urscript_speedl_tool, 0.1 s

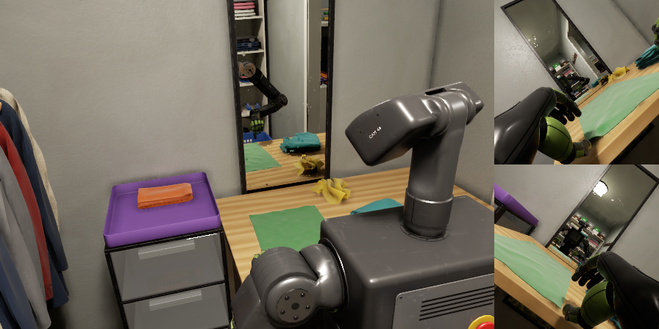R 295 733 941, -29 69 66, -29 -72 63, 40, tips 15 20 124, 21 74 126, 4 74 125, -13 75 121, -28 77 110. L 36 732 894, 12 69 71, -12 72 -68, 40, tips 15 -20 124, 21 -74 125, 4 -75 125, -13 -75 122, -28 -77 109. Base. Camera 1580, -2 40 92, 100 6 0

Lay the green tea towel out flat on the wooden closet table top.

speedl(in_tool([0.002, 0.049, -0.064, 0.00, 0.00, 0.00]), a=5) # right
rq_move(149) # right
set_thumb([0.000, 0.000, 0.000]) # right
set_index([0.000, 0.000, 0.000]) # right
set_middle([0.000, 0.000, 0.000]) # right
set_ring([0.000, 0.000, 0.000]) # right
set_little([0.000, 0.000, 0.000]) # right
speedl(in_tool([0.002, -0.049, -0.067, 0.00, 0.00, 0.00]), a=5) # left
rq_move(149) # left
set_thumb([0.000, 0.000, 0.000]) # left
set_index([0.000, 0.000, 0.000]) # left
set_middle([0.000, 0.000, 0.000]) # left
set_ring([0.000, 0.000, 0.000]) # left
set_little([0.000, 0.000, 0.000]) # left
set_base([0.000, 0.000, 0.00])
